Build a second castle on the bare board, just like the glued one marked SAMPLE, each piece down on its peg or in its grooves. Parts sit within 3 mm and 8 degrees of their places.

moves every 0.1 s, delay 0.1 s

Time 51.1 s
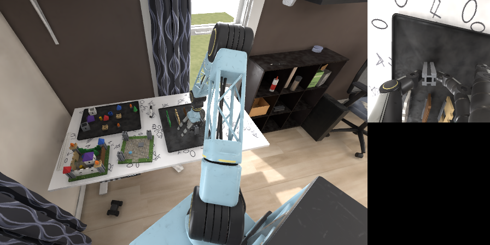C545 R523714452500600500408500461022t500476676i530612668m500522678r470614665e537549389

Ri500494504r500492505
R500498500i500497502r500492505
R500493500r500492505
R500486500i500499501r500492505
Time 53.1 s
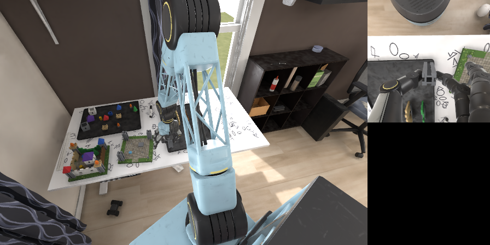C545 R478699409500600500401500485022t500476676i530595676m500522678r470595677e504526364

R461501478499505500500
R457501484500504500500
R456502489500504500500
R459504492500504500500
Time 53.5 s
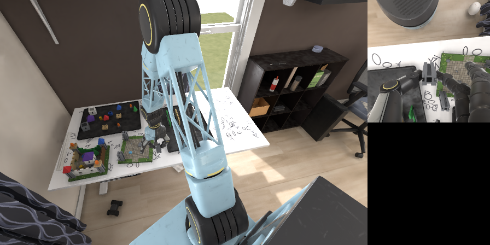C545 R460699402500600500400500493022t500476676i530595676m500522678r470595677e491527360

R462507493
R469511495500501501500
R481516497
R491516499
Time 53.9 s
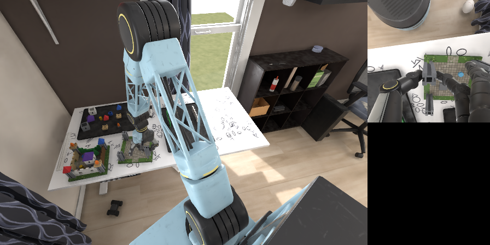C545 R447704399500600500400500495022t500476676i530595676m500522678r470595677e481531361

R497513499
R500507500
R500503500
hold
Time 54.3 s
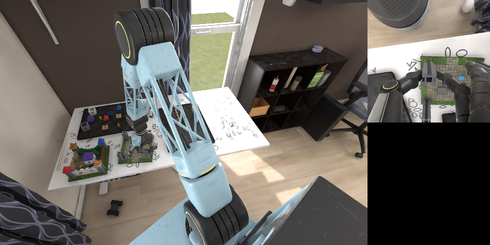C545 R446708399500600500400500495022t500476676i530595676m500522678r470595677e479534363

hold
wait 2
R501500500499500500500
R503500501498500501500
R503500501498500501500
